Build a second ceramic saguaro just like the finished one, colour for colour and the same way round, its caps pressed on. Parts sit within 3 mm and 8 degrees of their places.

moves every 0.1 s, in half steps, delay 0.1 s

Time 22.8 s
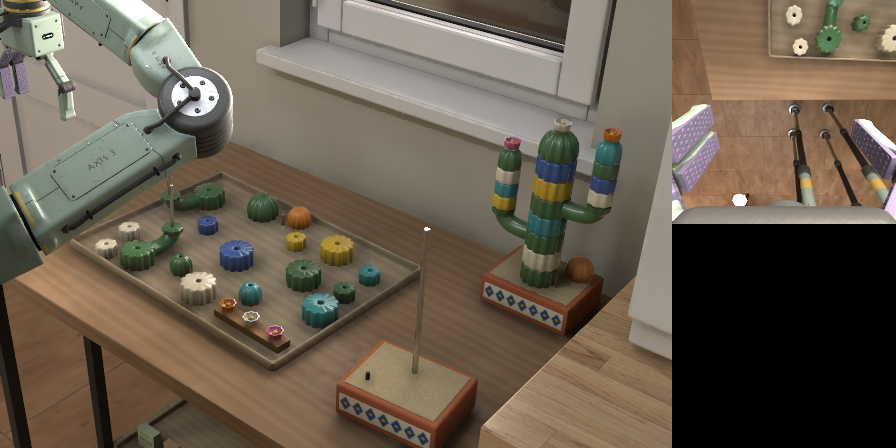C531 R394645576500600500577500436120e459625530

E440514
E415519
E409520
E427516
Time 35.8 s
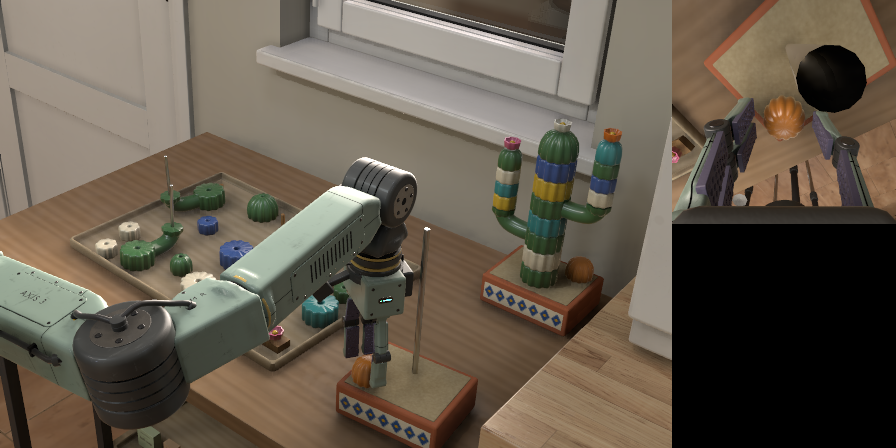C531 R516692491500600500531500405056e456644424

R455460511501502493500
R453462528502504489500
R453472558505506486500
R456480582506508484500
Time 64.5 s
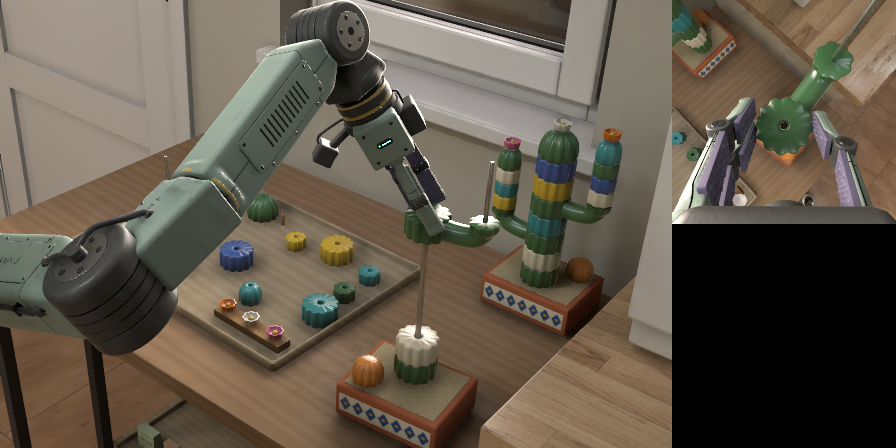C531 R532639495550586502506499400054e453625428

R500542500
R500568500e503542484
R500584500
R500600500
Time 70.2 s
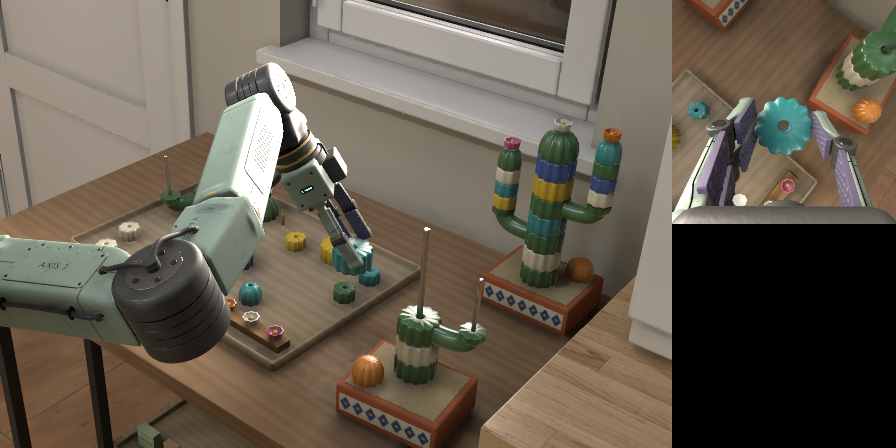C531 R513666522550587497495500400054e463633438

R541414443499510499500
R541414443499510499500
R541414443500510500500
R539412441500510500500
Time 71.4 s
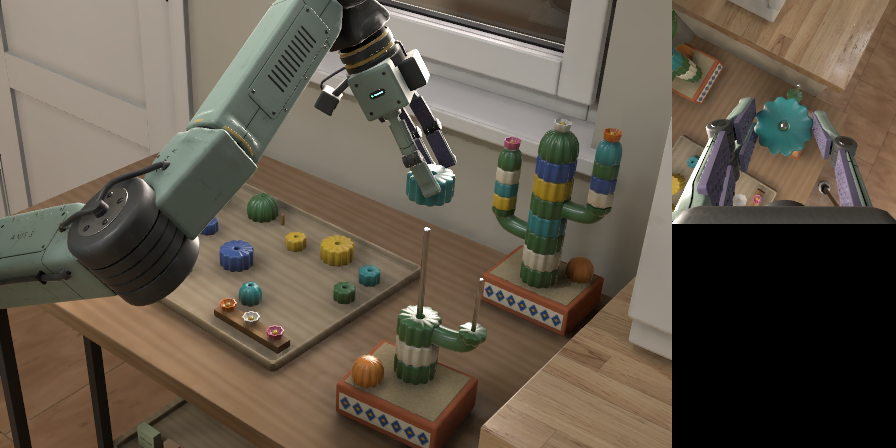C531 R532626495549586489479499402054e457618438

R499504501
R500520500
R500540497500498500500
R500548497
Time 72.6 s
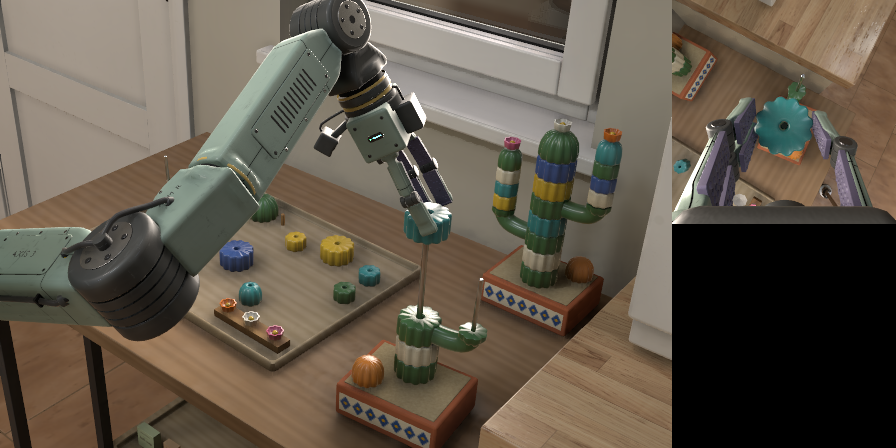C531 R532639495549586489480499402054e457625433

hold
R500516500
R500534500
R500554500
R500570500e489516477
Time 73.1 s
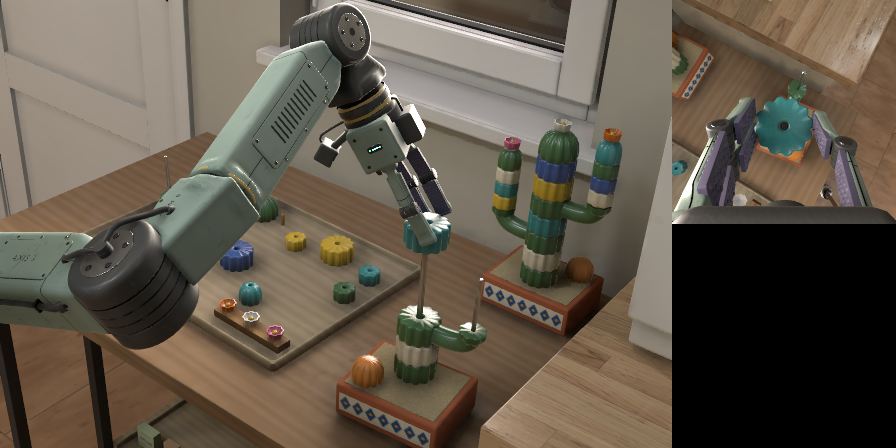C531 R532646495550586489480499402054e457628431

R499580501e489516477
R497584500
R500576500
R500564500
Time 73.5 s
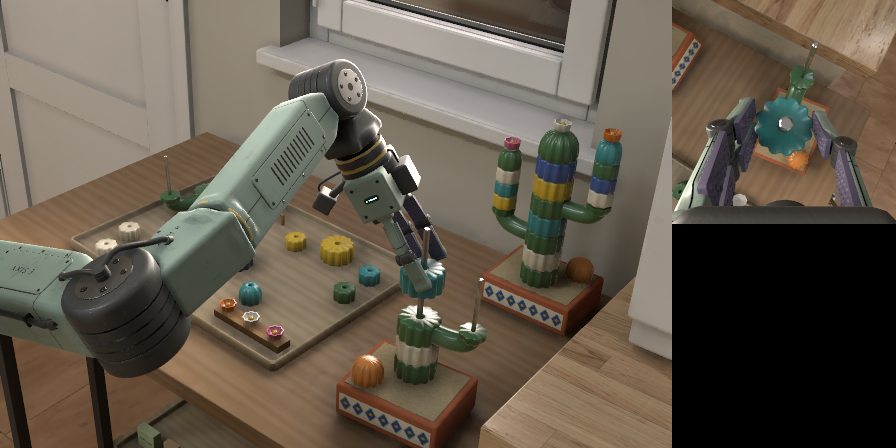C531 R532663495550586489480499402054e456633427

R499544499
R500528500500500500515
R499516501
hold
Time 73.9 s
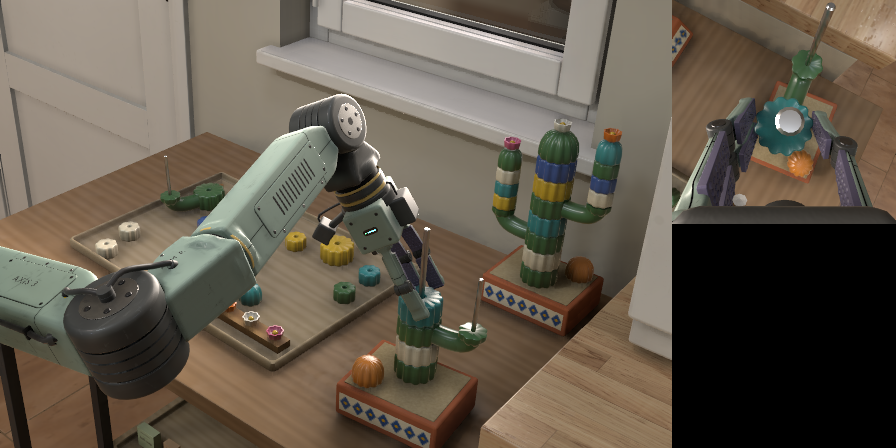C531 R532670495550586489480499402058e456637426

R500498500
hold
hold
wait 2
R486488509
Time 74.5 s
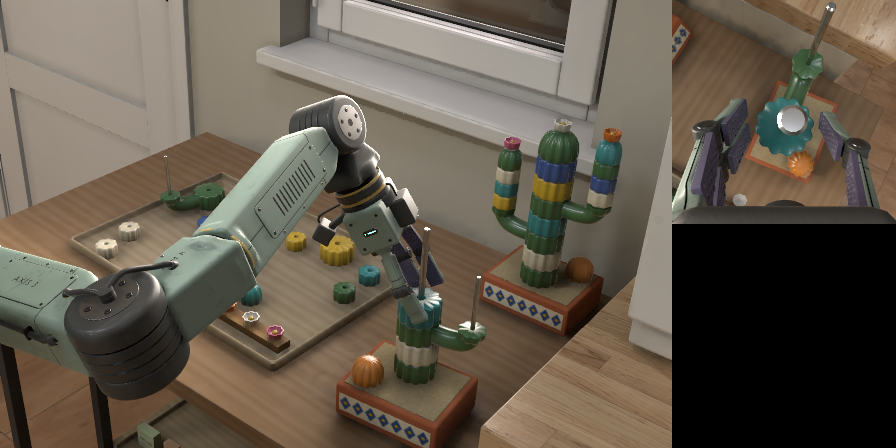C531 R532670495549586489480499402069e456636426

R471478523500498500500
R457478548501492501500
R447486568502486504500
R442494580500482506500
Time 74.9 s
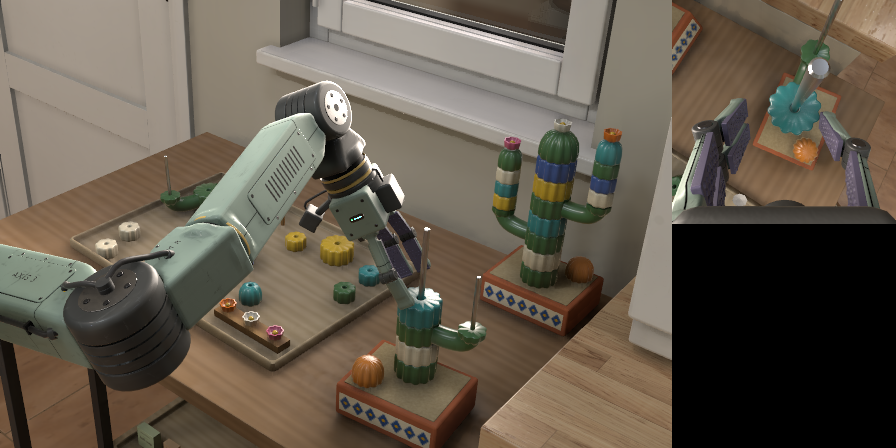C531 R525666502549587492484500401069e457633429

R439502585499480504500e526498537
R440508591500480506500
R442512591500480506500
R444514589500480506500
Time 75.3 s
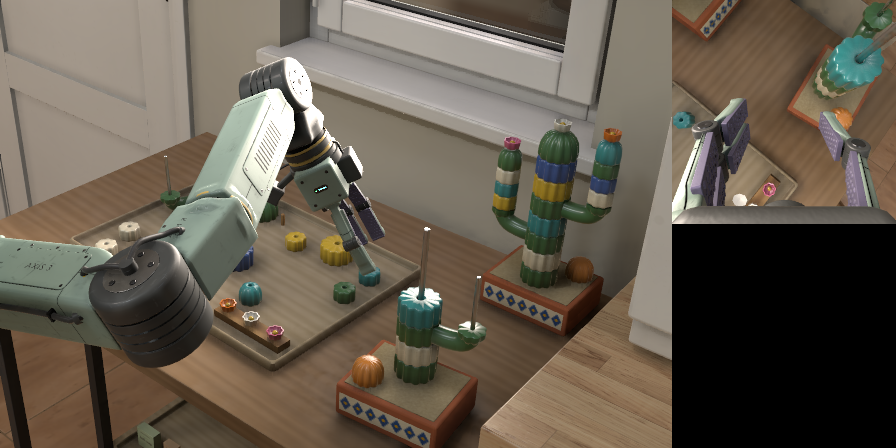C531 R512667521547588498498499400069e463632438

R444516589500480506500
R444516589500480506500
R444518592500480506500
R445518591500480503500e528506568
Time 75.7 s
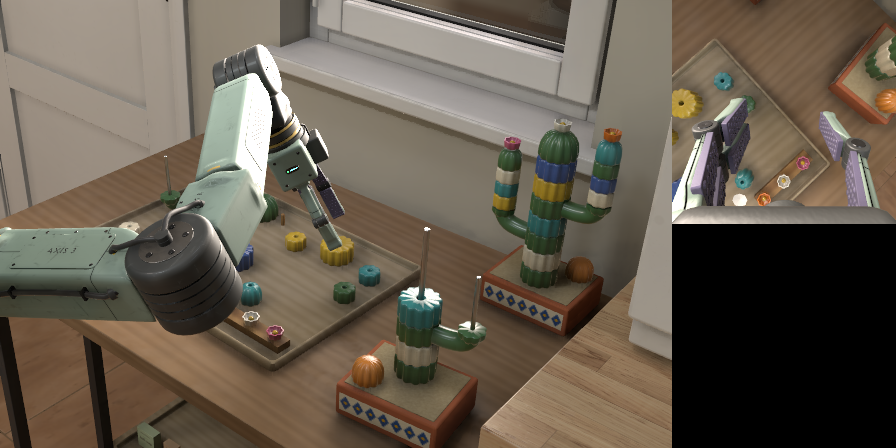C531 R500670540544590505513499401069e469631451

R445518591500480503500
R447520589500480506500
R447520589500480506500
R447522589499480504500
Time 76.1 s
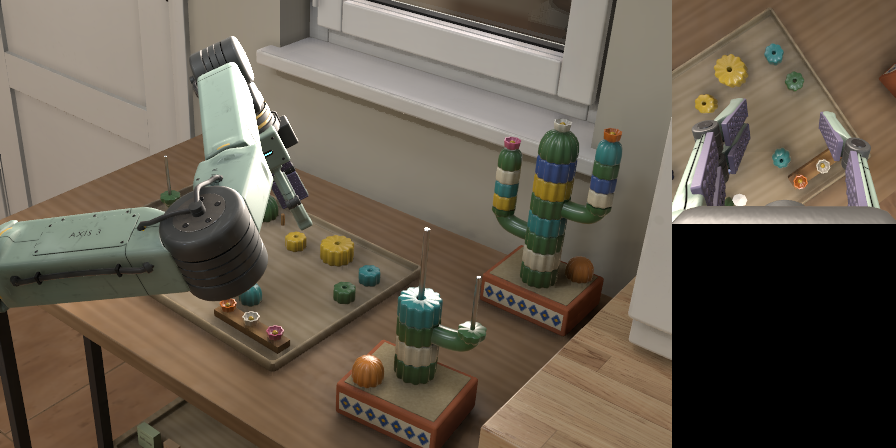C531 R488674560540591510528499404069e474632467

R445522591499480504500
R447522589499480504500
R447522592499478504500e506514583
R447522589499478504500e500516586
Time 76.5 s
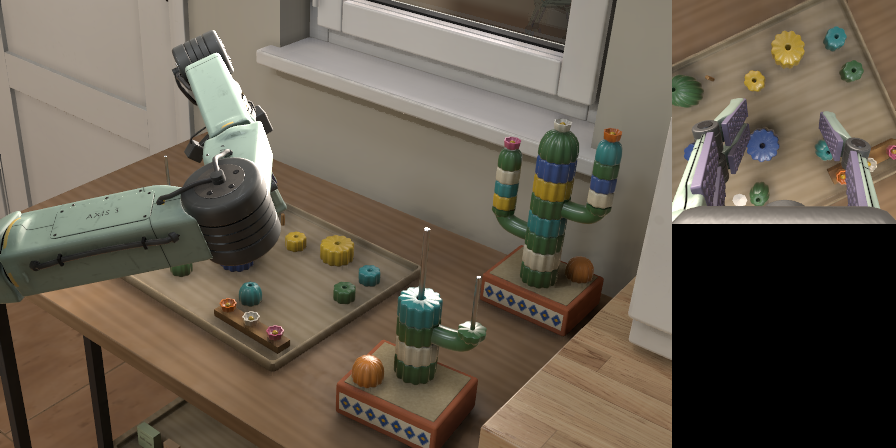C531 R476679579535593514542498409069e475633486

R447522589499480504500e496516585
R445522591500480503500
R445522591500480503500
R445522591499480504500
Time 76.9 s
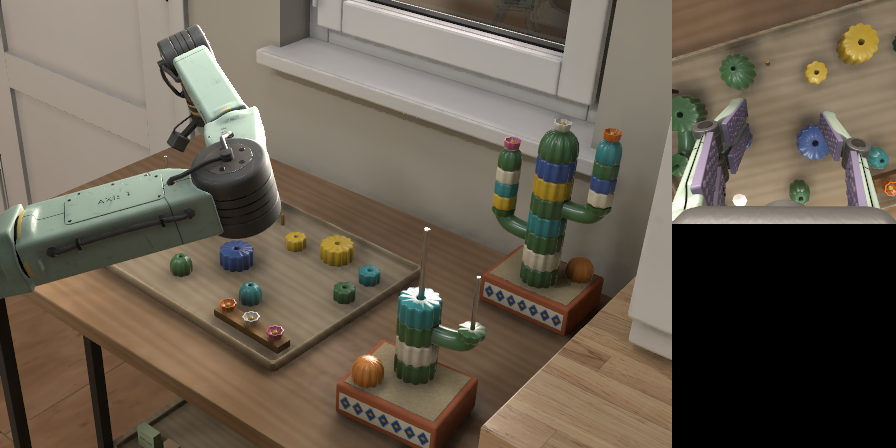C531 R464684599530594518555498417069e473636505

R445524591499480504500
R448526588499480504500
R448526585500480503500
R458522567499484501500
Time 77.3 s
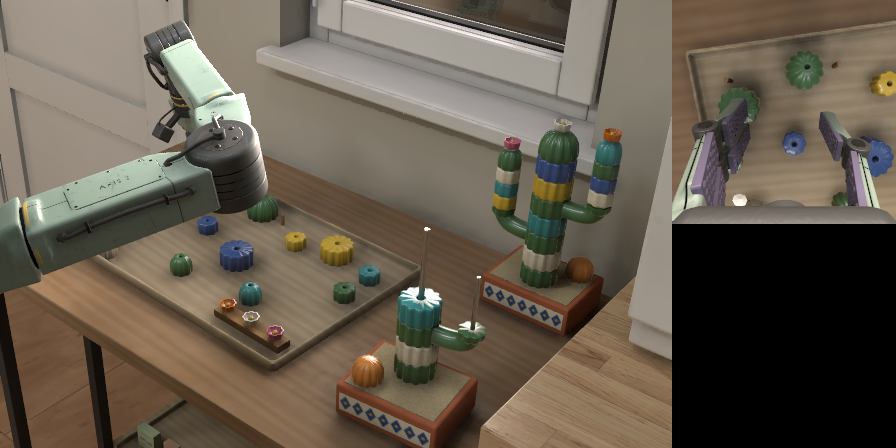C531 R453689618524595520567499426069e467639523

R470520548499488501500
R487512526
R498504509
hold
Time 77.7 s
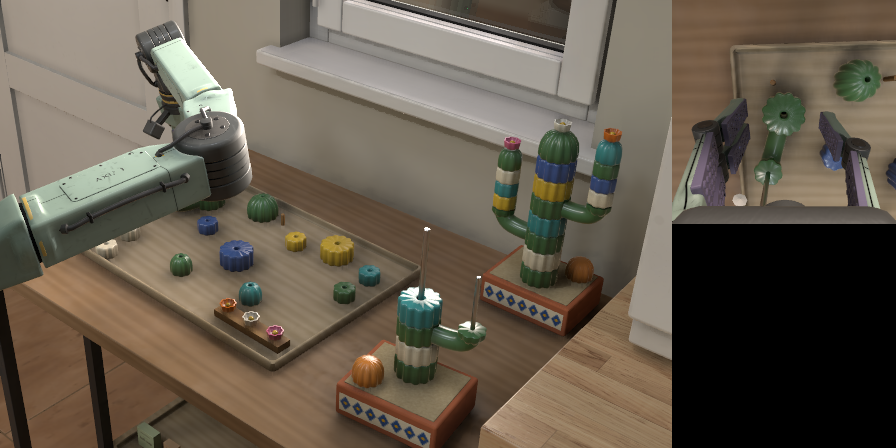C531 R447693627522595520572498430069e464640530

hold
R500500500
hold
R500510500
R501526499
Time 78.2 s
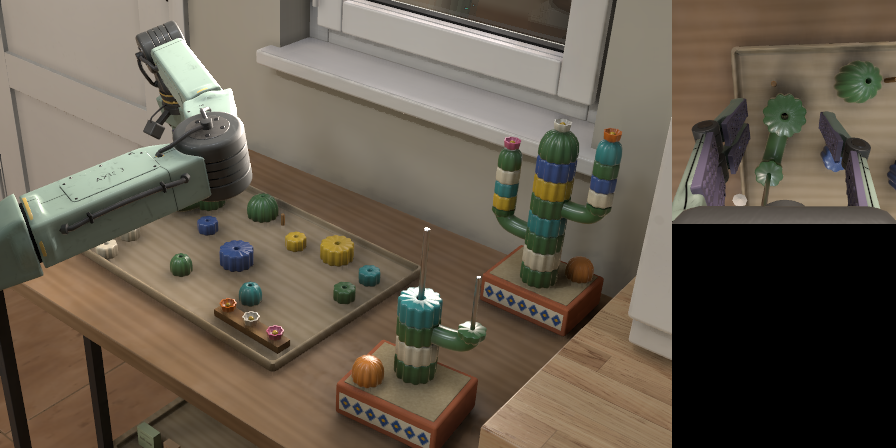C531 R447693627522595521572499430069e464641529

R501540499
R501548499
R501546499e506530497
R500536500
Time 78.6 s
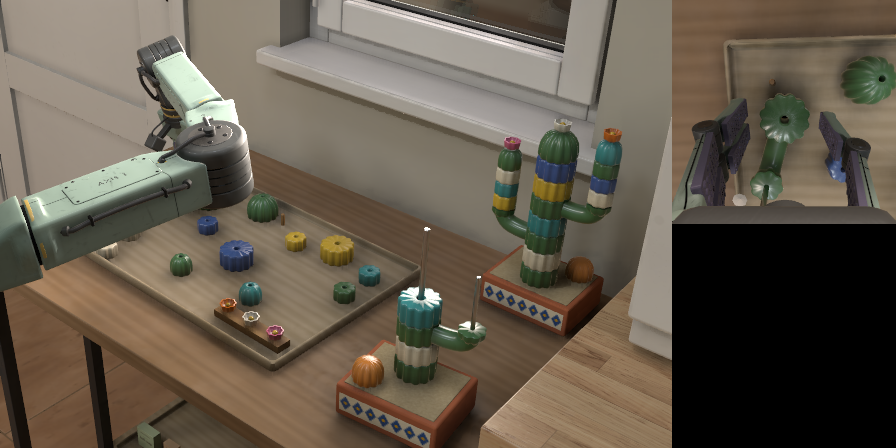C531 R448702627522595520572498430069e465646529

R500522500501500499474
R500510500
hold
hold
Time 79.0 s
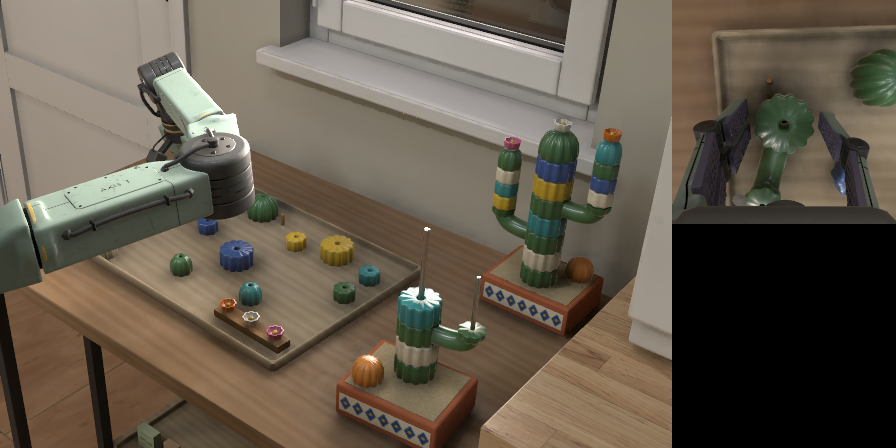C531 R448706627523595521572498430065e465647529

hold
hold
hold
hold
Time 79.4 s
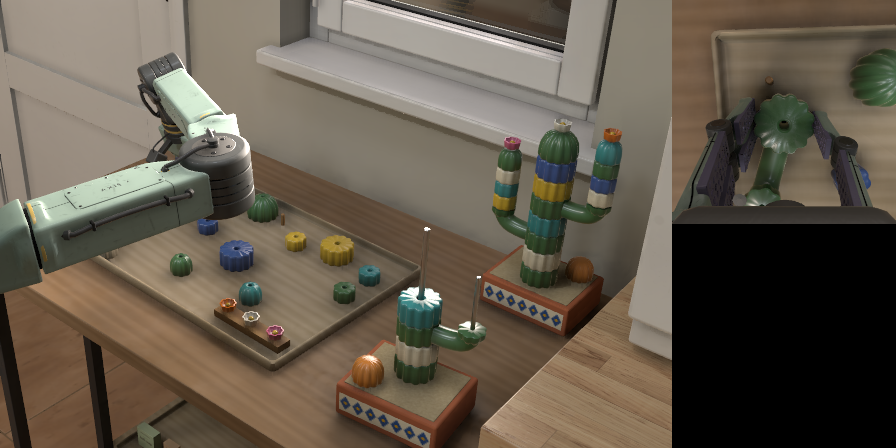C531 R448706627523595521572498430054e465647529

R505482491
R512462481
R528446463500506503500
R541440445499514501500
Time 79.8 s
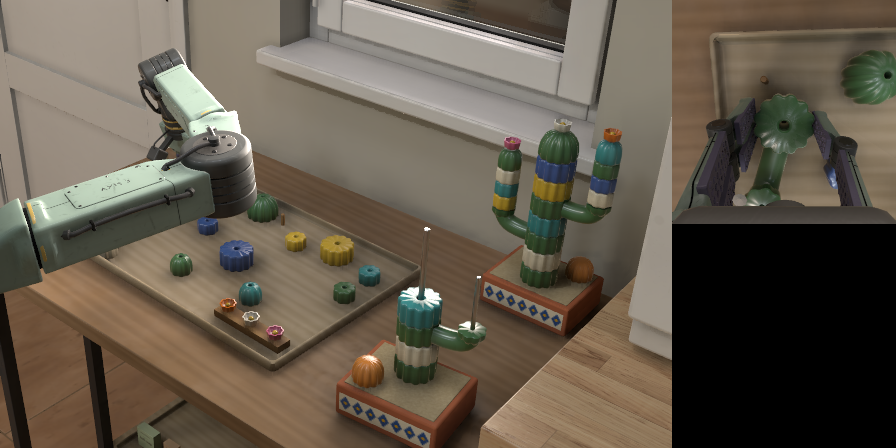C531 R450701624523595521572498430054e467644524

R549442431499518501500
R551444425499520501500
R555448423499522501500
R557450422499522501500e518478430
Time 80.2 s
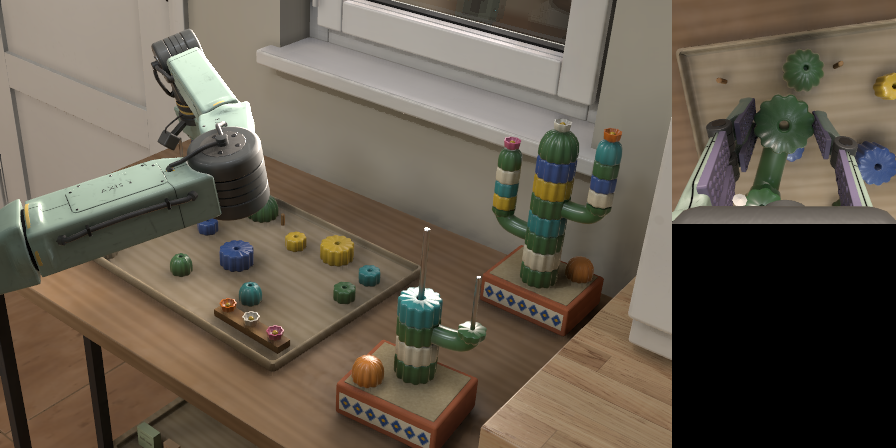C531 R460688609524595518562499421054e472637510

R557452419499522501500e515482430
R557454419497522500500e510478429
R557454419499522499500e508480429
R557456419500522500500
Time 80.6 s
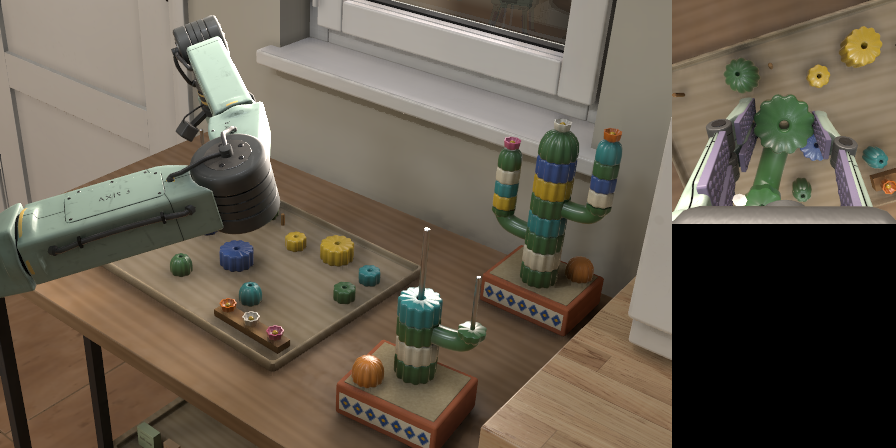C531 R472678592527595514548499412054e475633494

R558458420499522501500
R559456419499522501500
R557456419499522501500
R558460418499522501500
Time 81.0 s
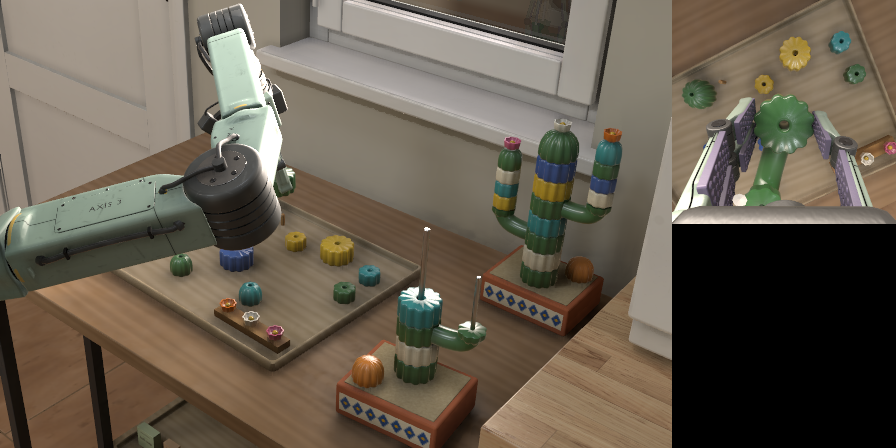C531 R485669574528596509534499406054e474630479

R558460418500520500500
R558458418500520500500
R558458418499522501500
R558460420499522501500
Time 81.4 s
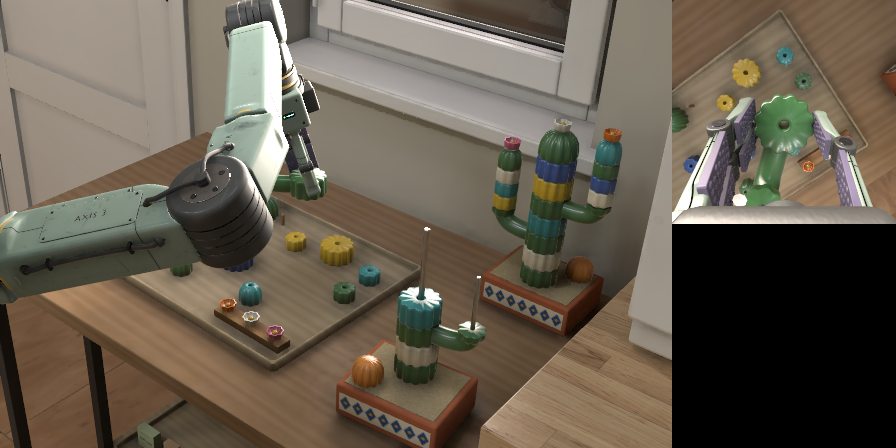C531 R497660557528596505519500402054e472627466

R558460418500522500500
R558460418499522499500
R558460418500520500500
R557460419500520500500
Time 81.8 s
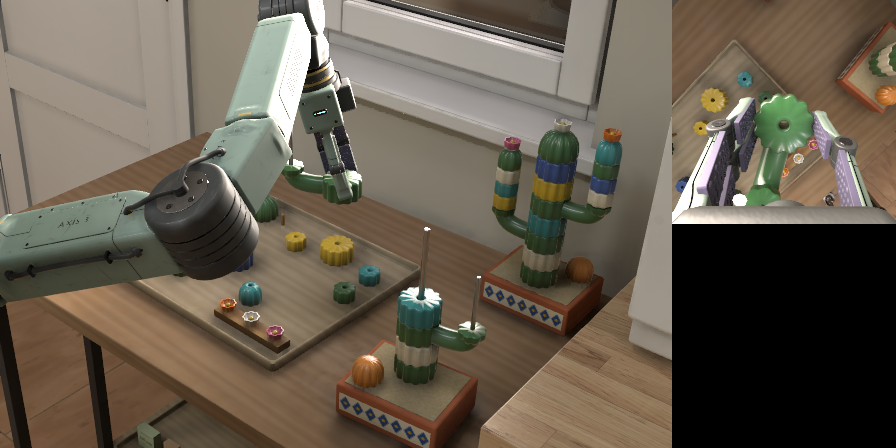C531 R510652539528596500503500400054e468623456

R557460419499522501500e487492475
R557458419499522501500
R557460419500520500500
R557460419499522499500
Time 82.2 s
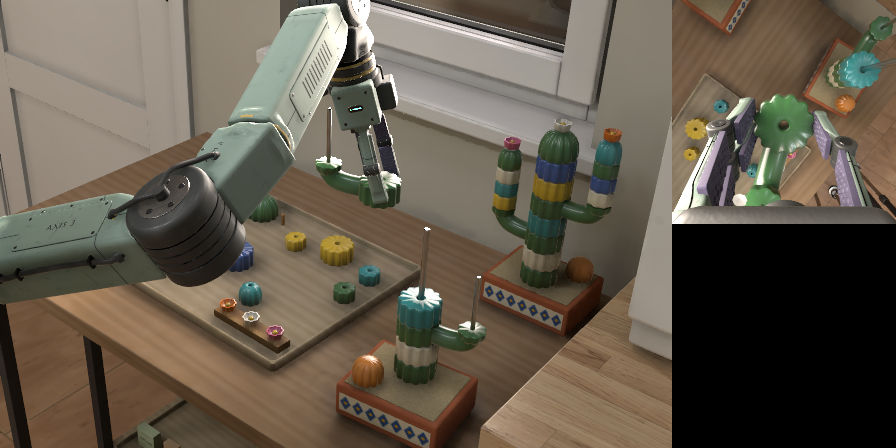C531 R522644522527596496488500401054e465621451

R557460419499522499500
R555462423500520500500
R545468435500516500500
R534476450499512499500
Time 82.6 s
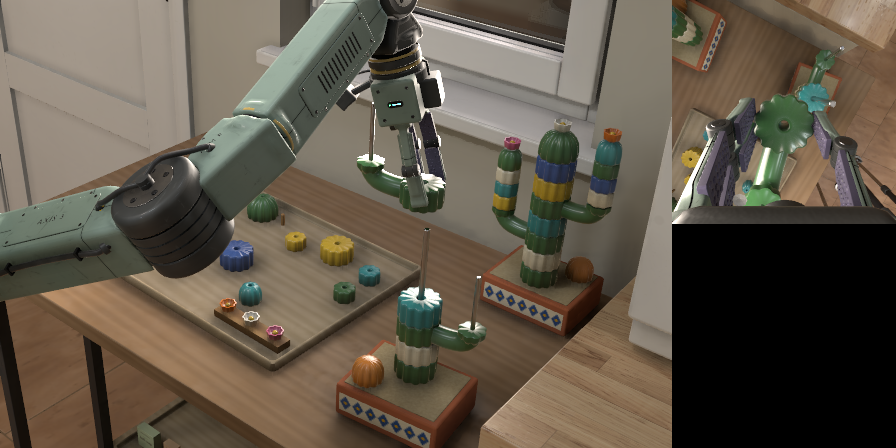C531 R534635505525596493472500404054e463617451

R517488475499506499500
R507496493
hold
hold
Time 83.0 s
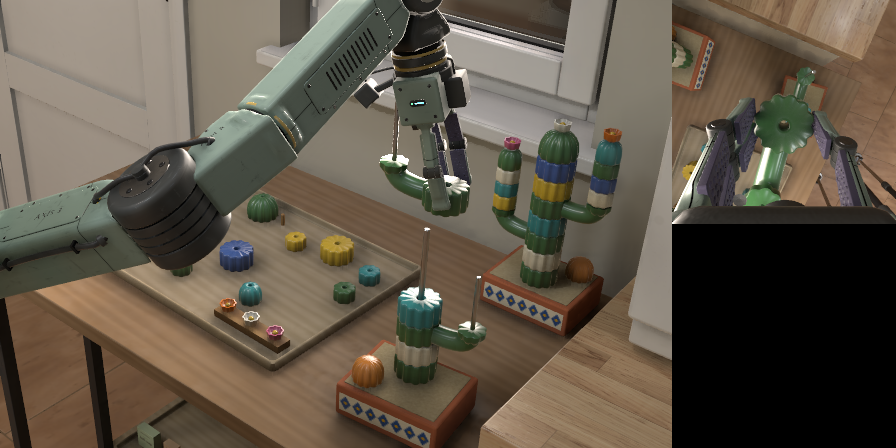C531 R538633500526596491469499405054e463616451

R484504488
R473510476
R472516475
R479518481
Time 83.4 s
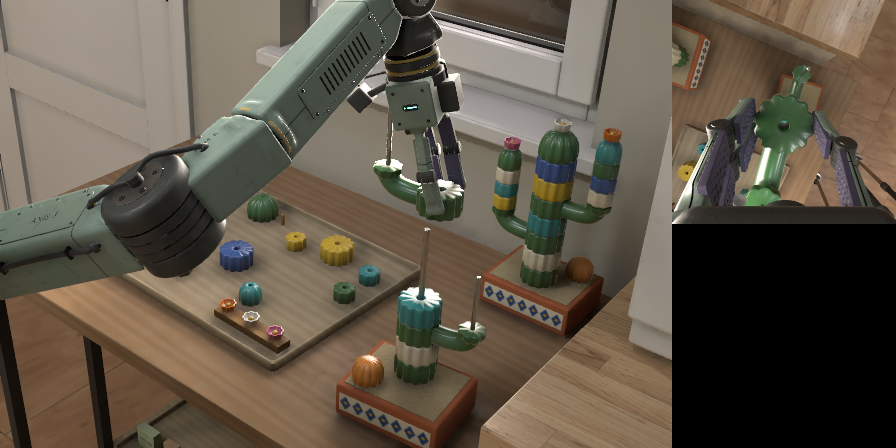C531 R534635497526596491469499405054e461618445

R488516492
R496514496
R500514500
R500512500
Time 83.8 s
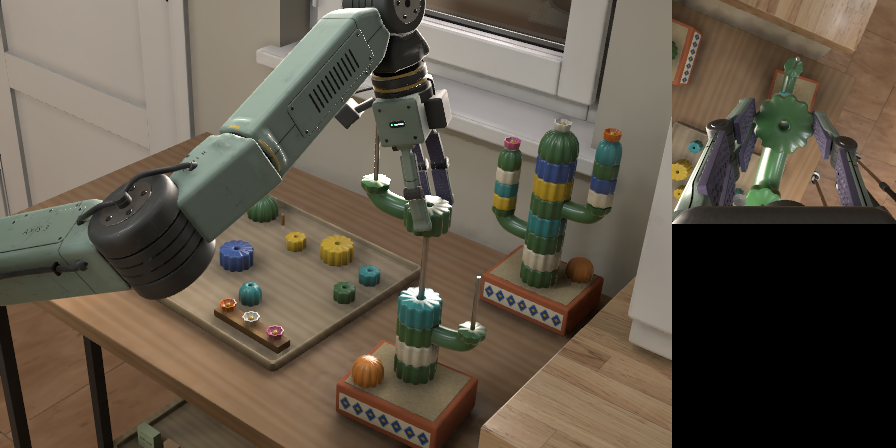C531 R532639495526596491469499405054e460620442

hold
hold
hold
hold
R500518500
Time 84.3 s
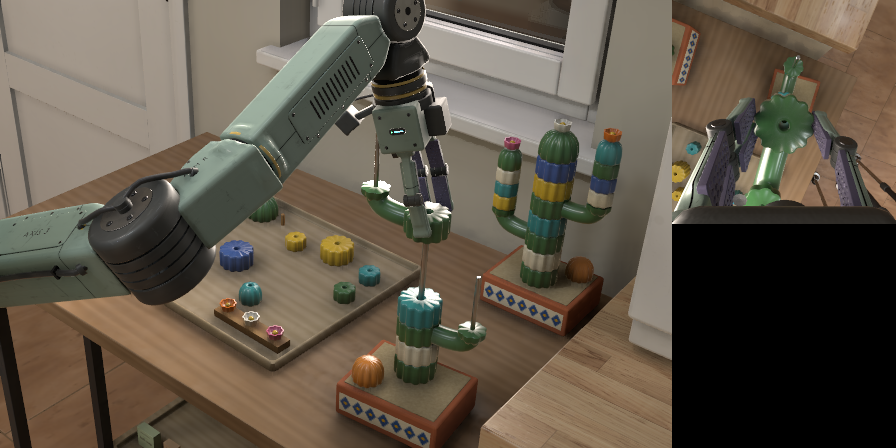C531 R532640495526596491469499405054e460620441

R500538500
R500560500
R500572500e493516478
R500574500e493512481
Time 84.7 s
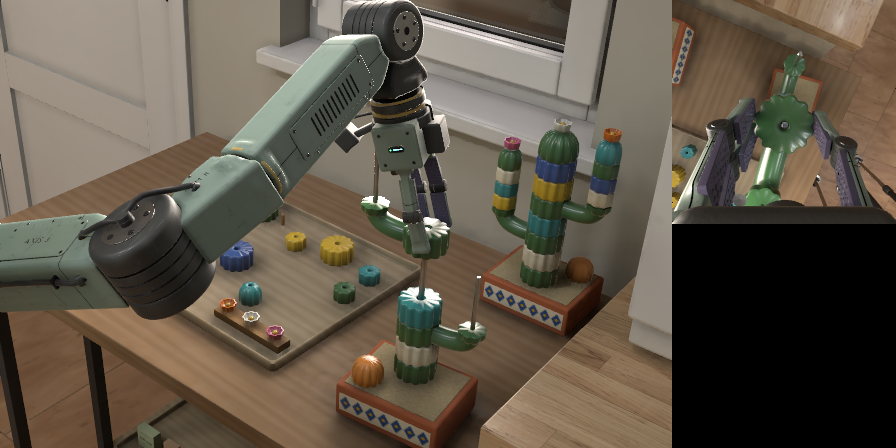C531 R532650495526596491469499405054e460624437

R499564501
R499548501
R499532501501500501515
R500516500
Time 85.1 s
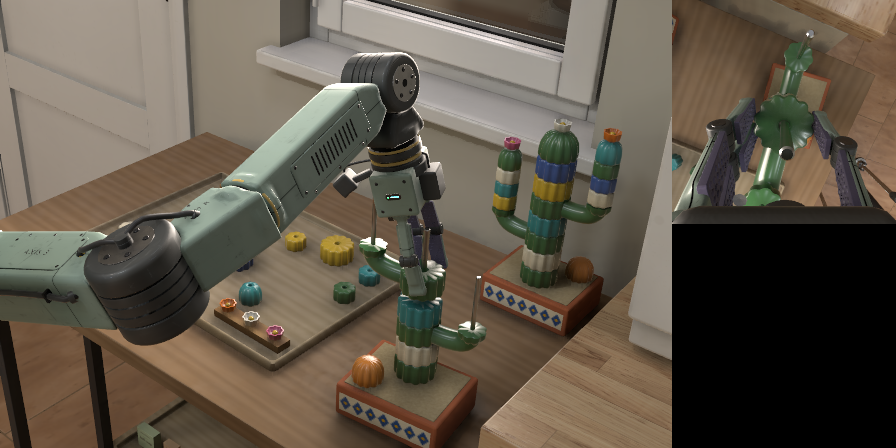C531 R532662495526596491469499405054e460629435

R500504500500500500500
hold
hold
hold
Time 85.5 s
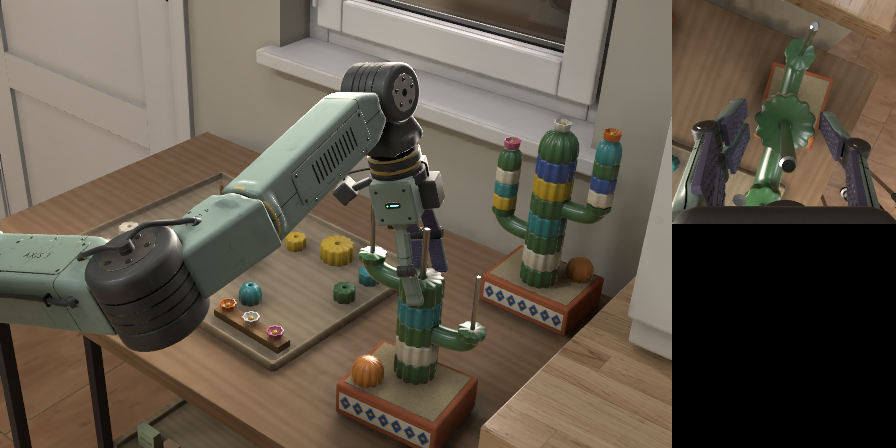C531 R532663495526596491469499405069e460629435

hold
R483486507
R467470516
R448460531500498500500
R432462546500496500500
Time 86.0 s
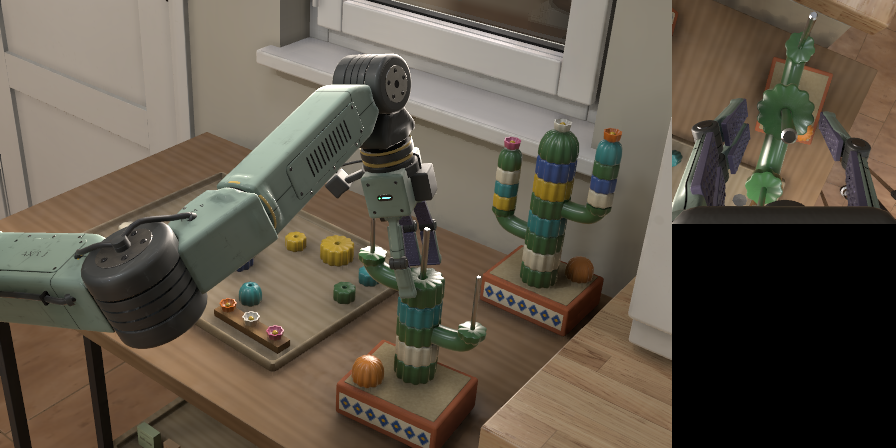C531 R527659497526596491469499405069e458626434

R427476563500496500500
R426492576500496503500
R434512583500494503500
R441526587
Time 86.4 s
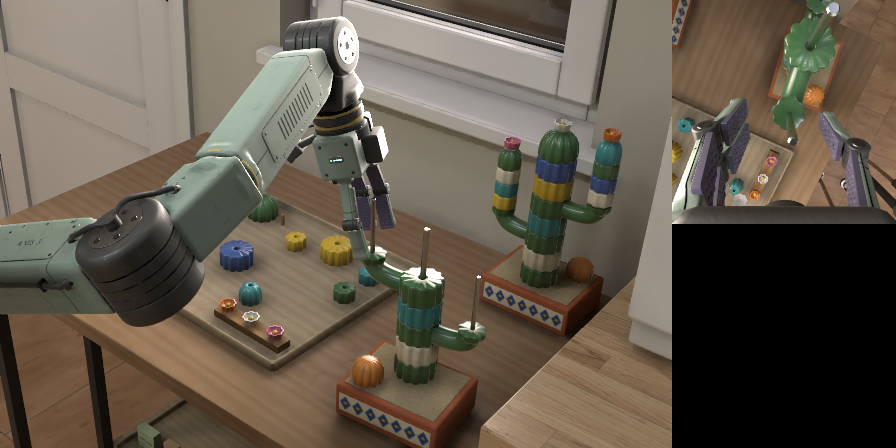C531 R512655511526596492472499404069e460622439

R451534590501496501500
R460536596501494501500
R467538599
R477538600501496501500
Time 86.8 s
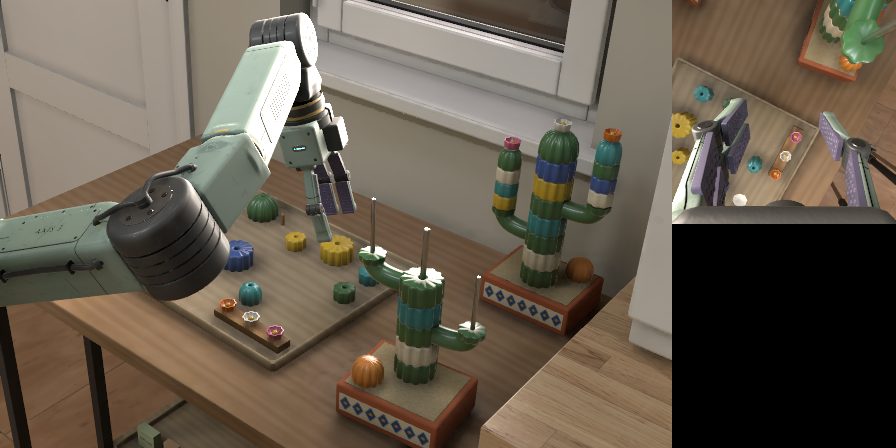C531 R501663531526596493476499403069e466622452

R490538604501494501500
R501536603500494500500
R510536606500494500500
R517536604503494500500
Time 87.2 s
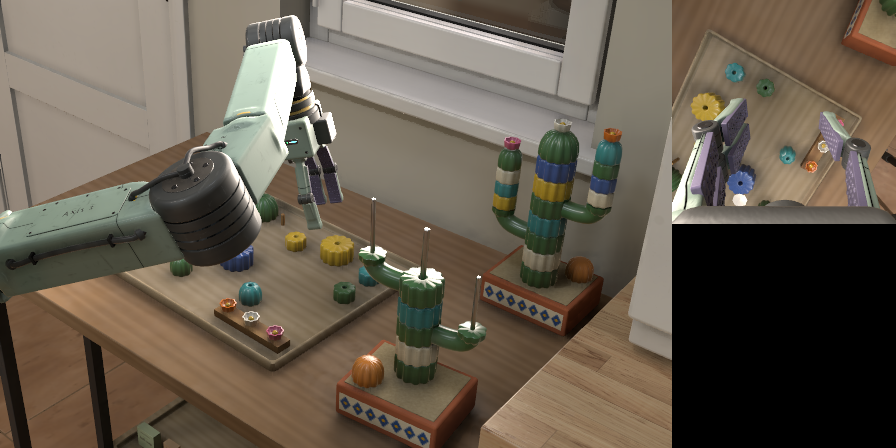C531 R500671554526596493479499402069e472624472

R521540599
R522544595501496499500
R520556588501494499500
R518566573501494499500
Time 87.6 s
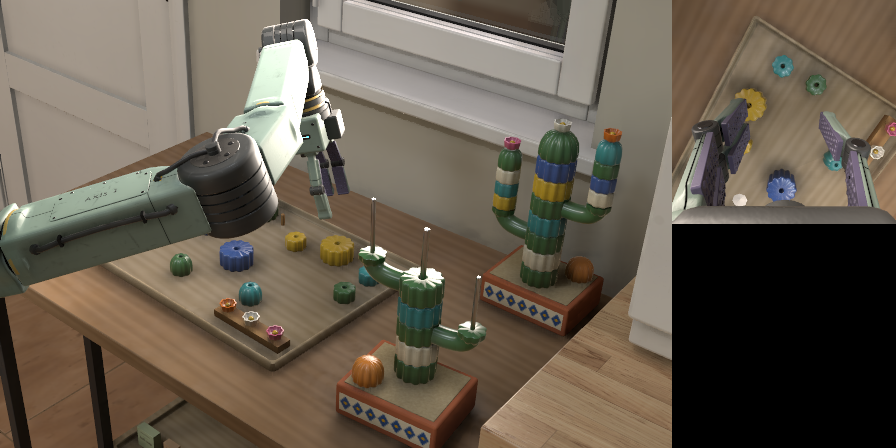C531 R504680575525597494482499402069e474630492

R512566546503496500500
R507556525503496500500
R505534510
hold
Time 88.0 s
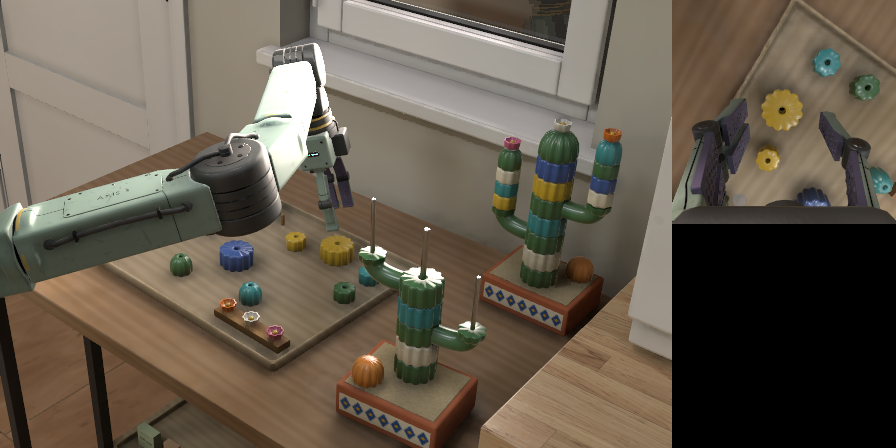C531 R506693584525597495485499401069e475636498

hold
hold
hold
hold
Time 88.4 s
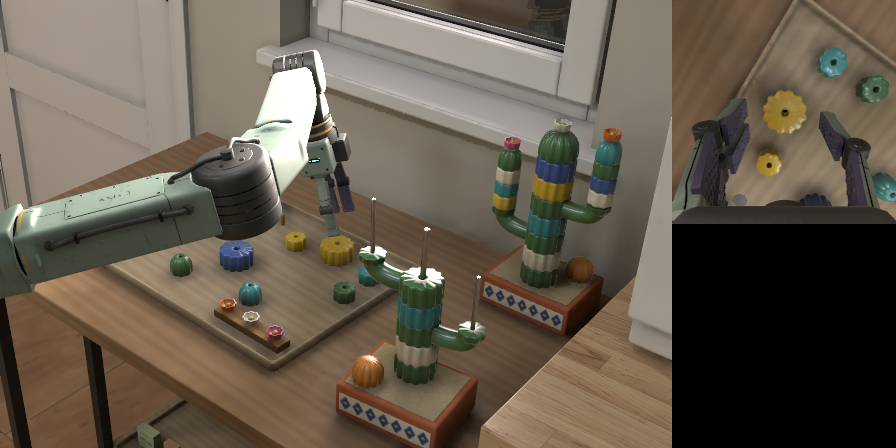C531 R506693584525597496485500401069e475636498

R501500499
hold
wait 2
R501516499e504518498
R501534499e506526497
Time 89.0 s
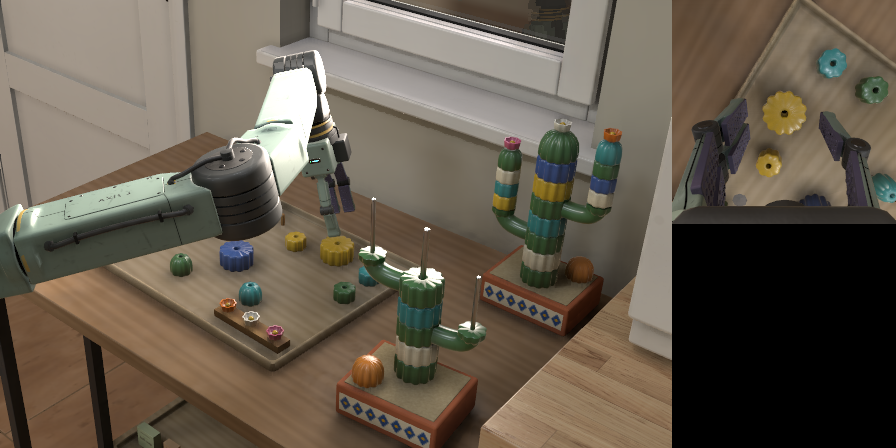C531 R506693584525597496485500401069e475638497

R501548499e504522498
R503548500e503518497
R500540500e503518500
R500528500500498500479e503516500
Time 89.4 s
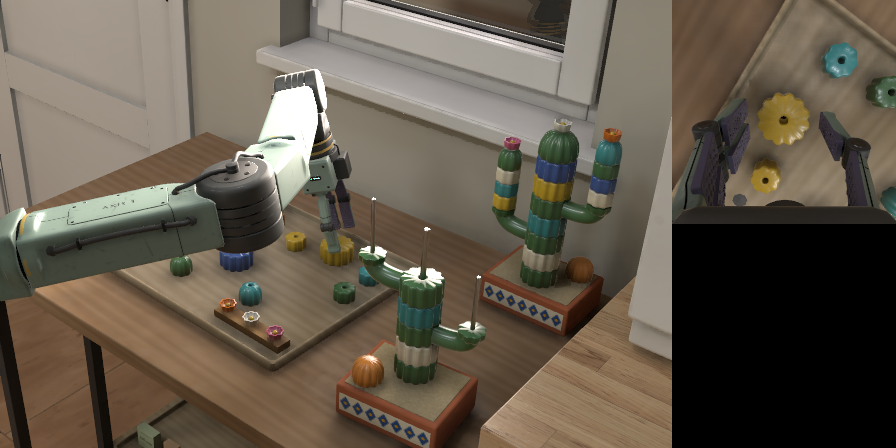C531 R507703583525597496485500401069e476642497

R500516500
R500506500
hold
hold
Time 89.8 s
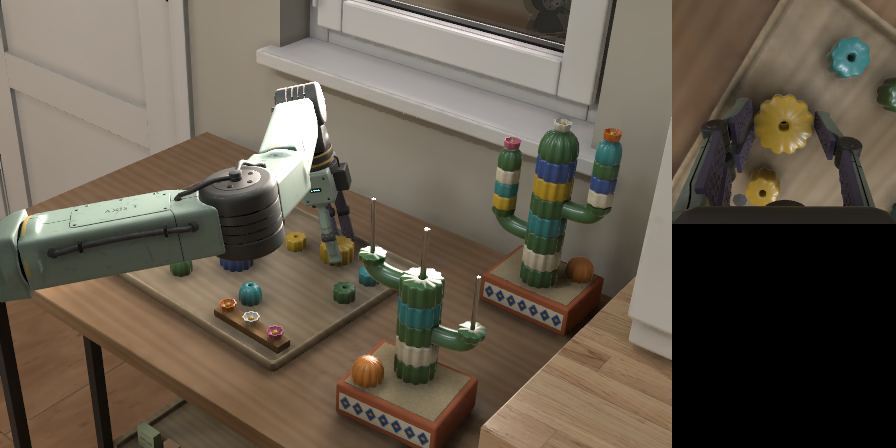C531 R506706584525597496486500401054e476643497

R500502500
hold
hold
R503482494
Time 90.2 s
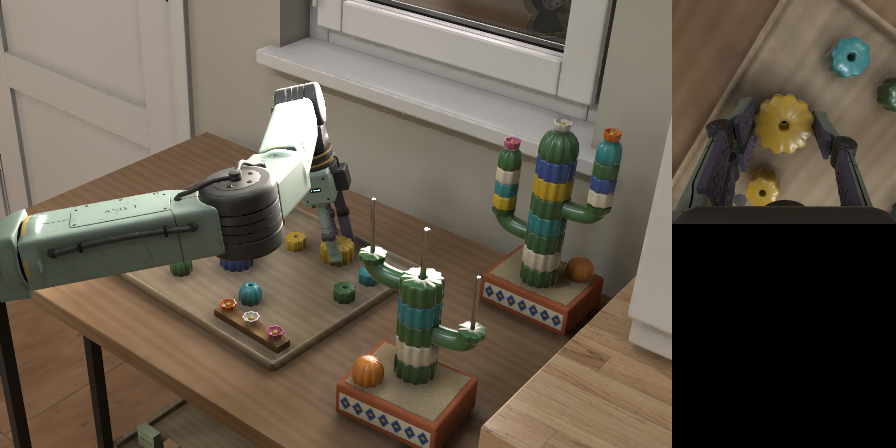C531 R506706584525597496486500401054e476643497

R506458484500502500500
R512434465
R518424447500504500500
R525424434500504500500
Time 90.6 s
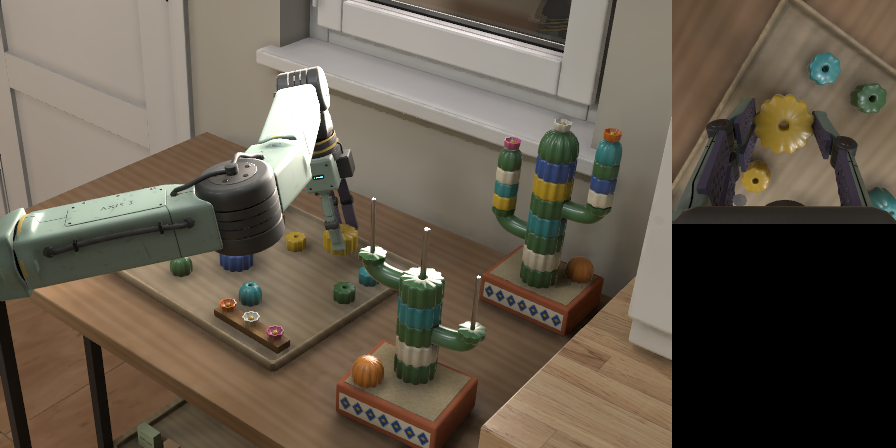C531 R508696578526597496485500401054e476639493

R527424428500504500500
R530426422499506501500
R530432422499506501500
R533434419497506500500
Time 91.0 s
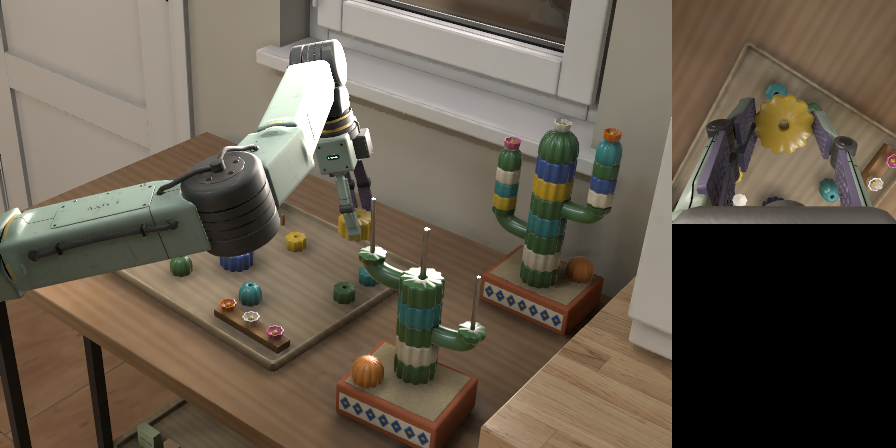C531 R514680562525597495481500402054e475631480

R531434418499506499500
R530436419500506500500
R531438418
R531440418499504501500
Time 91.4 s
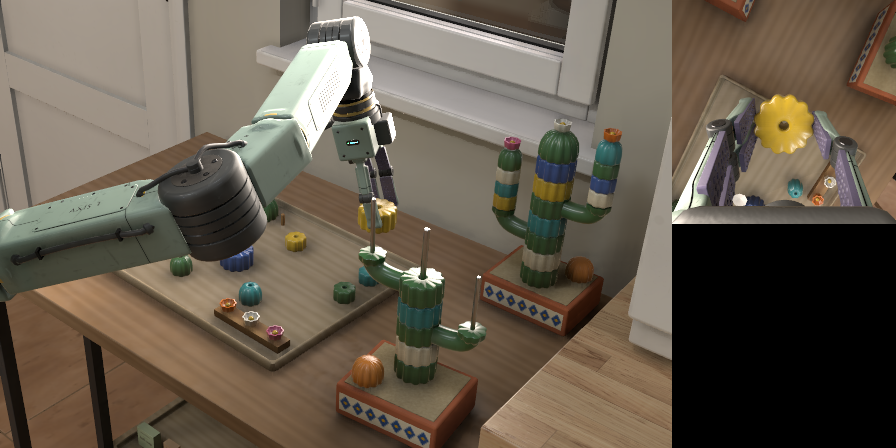C531 R522665543525597494477500403054e471623465

R531438415497506500500
R530436416499506499500
R532436416500506500500
R532438416500506500500
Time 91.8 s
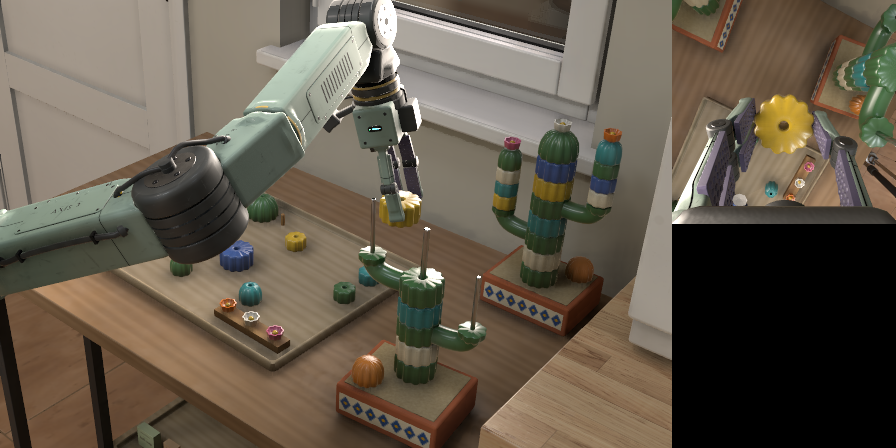C531 R528651525525597493473500404054e466618457

R532438416
R530440419499504499500
R530440419499506499500e491492486
R525450431e497500492
